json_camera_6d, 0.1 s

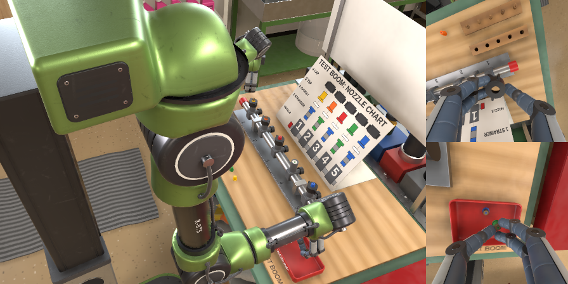R 264 307 1078, 5 80 60, 51 50 -70, 0, tips 0 -10 145, 12 11 147, -12 2 144. L 140 -214 1441, -3 71 71, 8 -70 71, 22, tips 0 19 145, 12 -20 146, -12 -20 146. Base. Camera 1904, 3 -71 -70
{"right": {"position": [0.264, 0.307, 1.078], "rotation": [0.860, -0.339, 0.382, 0.508, 0.496, -0.704], "gripper": 0.000, "thumb": [0.000, -0.010, 0.145], "index": [0.012, 0.011, 0.147], "middle": [-0.012, 0.002, 0.144]}, "left": {"position": [0.140, -0.214, 1.441], "rotation": [-0.997, -0.076, 0.033, 0.077, -0.704, 0.706], "gripper": 0.022, "thumb": [0.000, 0.019, 0.145], "index": [0.012, -0.020, 0.146], "middle": [-0.012, -0.020, 0.146]}, "base": [0.000, 0.000, 0.000]}

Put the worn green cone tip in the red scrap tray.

{"right": {"position": [0.264, 0.317, 1.088], "rotation": [0.860, -0.338, 0.382, 0.507, 0.497, -0.704], "gripper": 0.000, "thumb": [0.000, -0.005, 0.143], "index": [0.012, 0.000, 0.142], "middle": [-0.012, 0.003, 0.144]}, "left": {"position": [0.140, -0.214, 1.440], "rotation": [-0.997, -0.076, 0.033, 0.077, -0.704, 0.706], "gripper": 0.007, "thumb": [0.000, -0.005, 0.135], "index": [0.012, 0.002, 0.138], "middle": [-0.012, 0.000, 0.138]}, "base": [0.000, 0.000, 0.000]}
